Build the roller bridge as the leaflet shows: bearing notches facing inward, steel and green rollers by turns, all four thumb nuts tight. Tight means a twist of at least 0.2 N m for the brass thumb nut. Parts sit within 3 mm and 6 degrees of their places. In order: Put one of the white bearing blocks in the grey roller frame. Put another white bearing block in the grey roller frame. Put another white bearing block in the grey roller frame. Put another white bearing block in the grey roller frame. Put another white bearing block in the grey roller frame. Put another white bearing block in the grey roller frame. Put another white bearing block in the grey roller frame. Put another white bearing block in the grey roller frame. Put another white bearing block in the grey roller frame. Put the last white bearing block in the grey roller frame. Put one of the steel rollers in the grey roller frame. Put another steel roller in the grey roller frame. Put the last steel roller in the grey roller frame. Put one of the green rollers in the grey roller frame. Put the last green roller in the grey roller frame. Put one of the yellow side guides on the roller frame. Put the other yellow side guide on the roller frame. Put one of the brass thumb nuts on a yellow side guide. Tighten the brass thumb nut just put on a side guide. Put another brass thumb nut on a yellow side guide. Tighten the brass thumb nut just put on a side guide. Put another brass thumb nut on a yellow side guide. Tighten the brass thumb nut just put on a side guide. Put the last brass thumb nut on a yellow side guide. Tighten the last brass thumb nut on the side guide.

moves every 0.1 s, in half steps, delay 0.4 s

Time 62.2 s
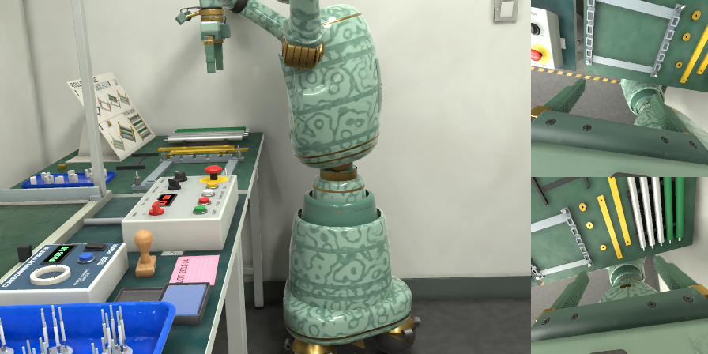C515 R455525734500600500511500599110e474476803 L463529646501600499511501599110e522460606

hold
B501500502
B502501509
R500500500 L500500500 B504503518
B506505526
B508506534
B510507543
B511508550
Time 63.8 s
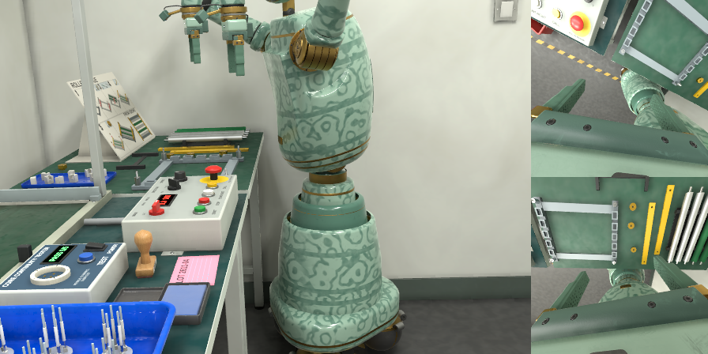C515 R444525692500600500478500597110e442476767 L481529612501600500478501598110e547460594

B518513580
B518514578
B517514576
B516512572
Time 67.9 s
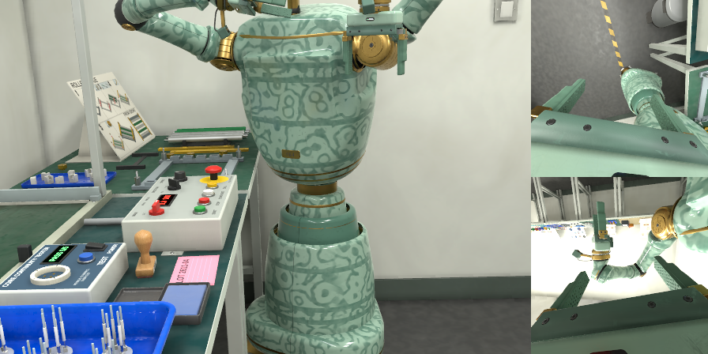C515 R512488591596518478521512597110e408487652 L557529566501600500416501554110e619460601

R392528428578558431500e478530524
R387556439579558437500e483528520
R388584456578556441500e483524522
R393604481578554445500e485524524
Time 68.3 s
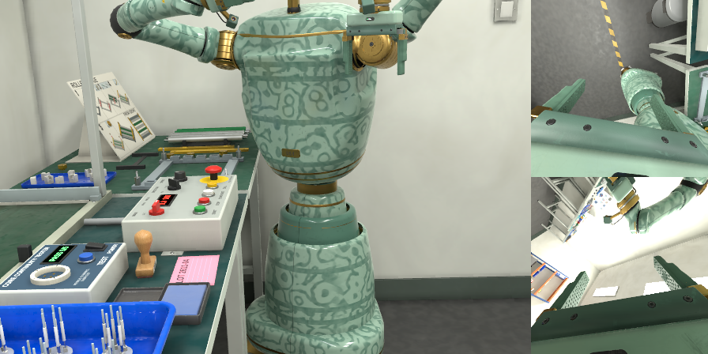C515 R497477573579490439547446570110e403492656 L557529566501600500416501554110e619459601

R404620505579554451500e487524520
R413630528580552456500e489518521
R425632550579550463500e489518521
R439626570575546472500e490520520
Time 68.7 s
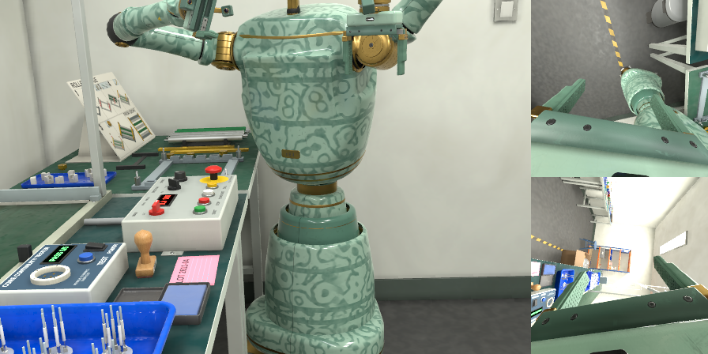C515 R472492561544507411526403505110e399498661 L557529566501600500416500554110e619460601

R449616584572542477500e491514521
R460604596568538482500e493512519
R466590602564532489500e494514517
R473576601559528493500e495510516
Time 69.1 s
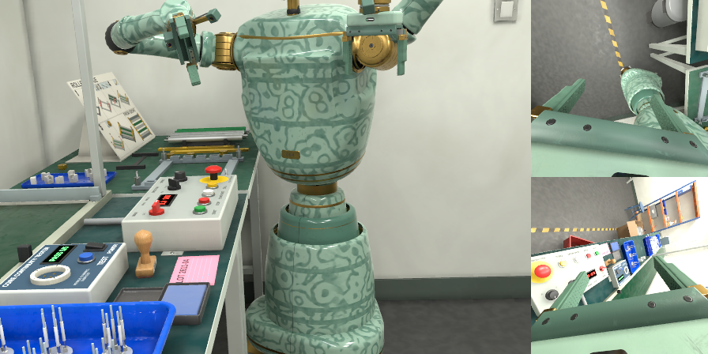C515 R454520569519550416486416447110e396503667 L557529566501600500416500554110e619460601

R478560600555524495500e496508514
R481548597550518499500e496508514
R483536589544514502500e497508512
R485528578539512502500e496510509
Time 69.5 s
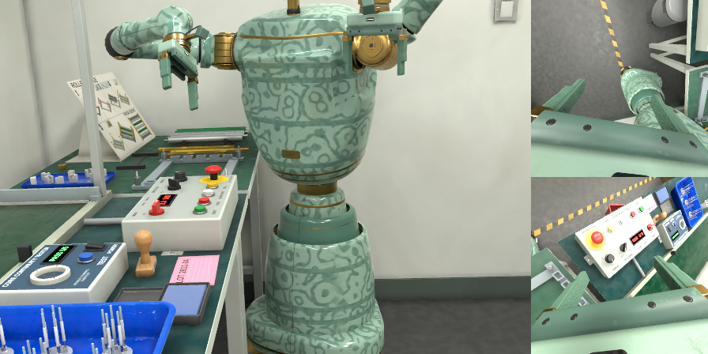C515 R445541589508583445460453422110e394507672 L557529566501600500416500554110e619460601

R489520569534508503500e497506508
R489514557527506503500e500502507
R491508547522504502500e498504506
R494506539518502502500e500502504
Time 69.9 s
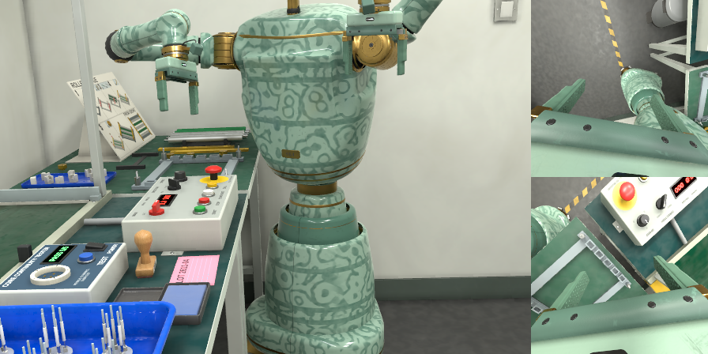C515 R441551609503597476449481416110e393510676 L557529566501600500416500554110e619460601

R494504527512502503500e501500503
R496502517508500503500e500502500
R499502509504500500500
R501500503
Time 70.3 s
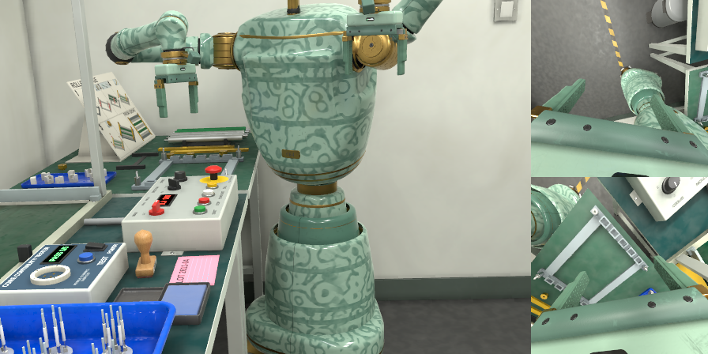C515 R439554621501600495445496416110e392511678 L557529566501600500416501554110e619460601

hold
hold
hold
hold
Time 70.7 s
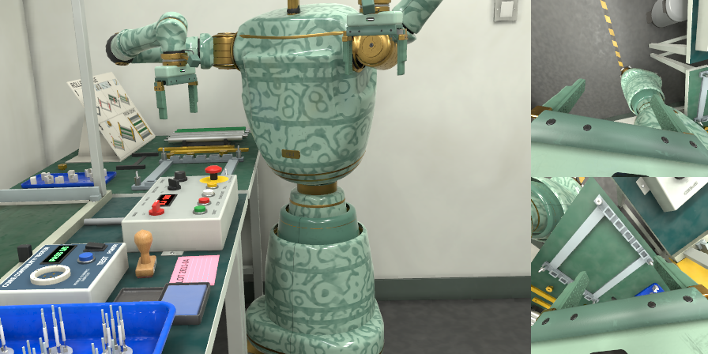C515 R438555624500600500445500417110e392512679 L557529566501600500416501554110e619460601

R500504500 L500504500
R500520500e497502498 L498518499e492512502
R500536500503500499500e493512496 L498536499e495536497
R498546499e492524495 L499548497501500498500e507558485
R498546499e491528496 L501548498e516572475
R502542501e491530496 L501542503e527588465
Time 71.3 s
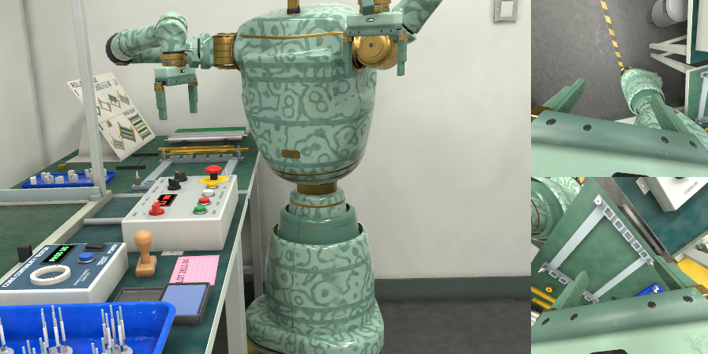C515 R438556624500600500445500417110e392512679 L557530566501600500416501554110e619460601

R503528502497500501500e492526495 L502528504499500502500e520572484
R501512503e496510500 L504514500499500502500e504524512
R501500503 Le497496515
hold
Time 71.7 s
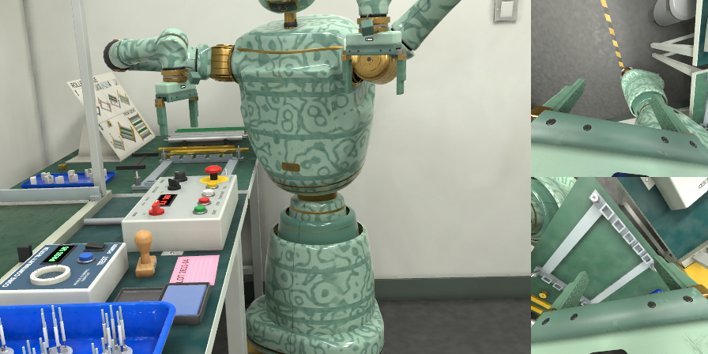C515 R438566624501600501445501417110e390516677 L556540565502600501416501554110e620471598

R502500501
L498500499500500500500
R499500502500500500460 L497500501
R493500503500500500460 L495508497502500504500
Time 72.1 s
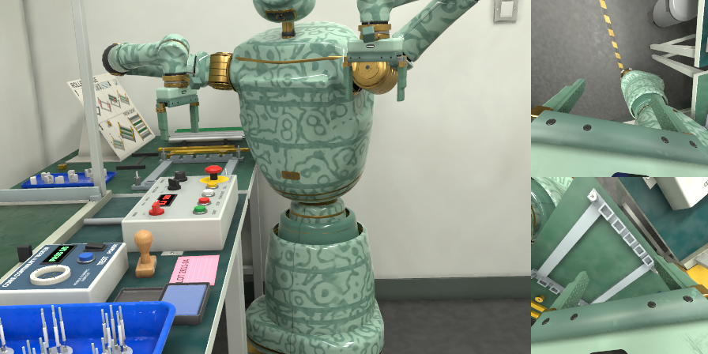C515 R438569624500600500445500417110e389519677 L557543566501600500416501554110e622480597

R483502504500500500460 L487518487508500510500
R467504507500500500470 L475536477513498518500
R449506510 L465552470518496524500
R438508512 L461562468522492528500
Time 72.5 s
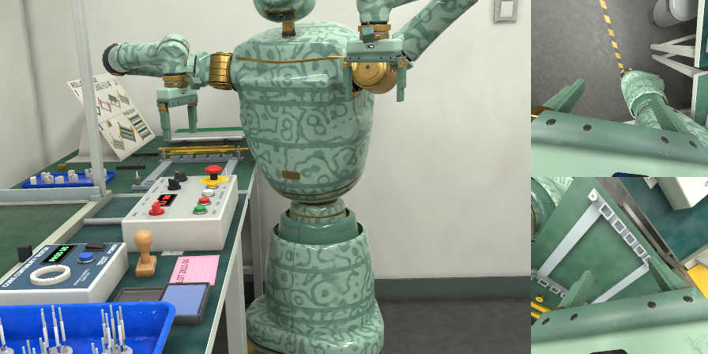C515 R438569625500600500445500417077e389519677 L556543566500600500416500554110e621479597

R431508515 L465566470522490528500
R428508516 L470570473522486526500
R430508517502498501500 L475572477523482524500
R431508515 L480576480523480524500
